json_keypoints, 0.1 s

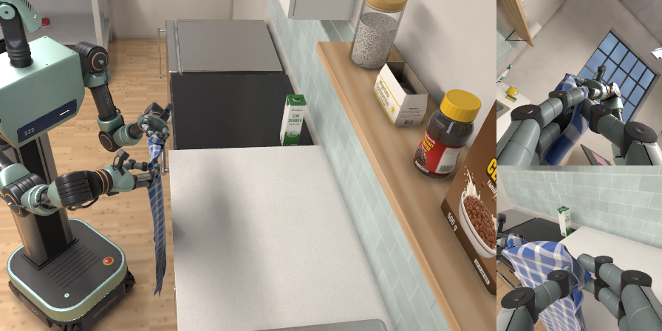R 654 -49 1285, 11 93 -34, 99 -11 0, 0, tips 0 -8 146, 12 6 148, -12 5 147. L 532 82 1251, 63 -66 40, -75 -39 54, 0, tips 0 7 146, 12 -3 148, -12 -4 146. Camera 1348 -702 2194, -38 62 -68, 80 59 9
{"right": {"points": [641.1, -161.0, 1326.1, 643.9, -47.8, 1285.3, 663.7, -50.0, 1285.2], "thumb": [0.0, -7.6, 145.9], "index": [11.5, 6.0, 147.5], "middle": [-11.5, 5.2, 147.3]}, "left": {"points": [455.7, 162.1, 1203.3, 524.2, 78.5, 1256.2, 539.1, 86.3, 1245.5], "thumb": [0.0, 7.4, 145.7], "index": [11.5, -3.5, 147.7], "middle": [-11.5, -3.7, 145.8]}}

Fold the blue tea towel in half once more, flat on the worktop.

{"right": {"points": [646.8, -151.4, 1299.5, 652.1, -38.4, 1258.3, 671.9, -41.1, 1258.3], "thumb": [0.0, 11.0, 136.3], "index": [11.5, -9.8, 140.1], "middle": [-11.5, -9.9, 140.1]}, "left": {"points": [459.7, 169.2, 1181.3, 532.4, 86.1, 1229.5, 546.7, 94.7, 1218.5], "thumb": [0.0, -10.6, 136.4], "index": [11.5, 12.3, 139.7], "middle": [-11.5, 7.7, 139.9]}}
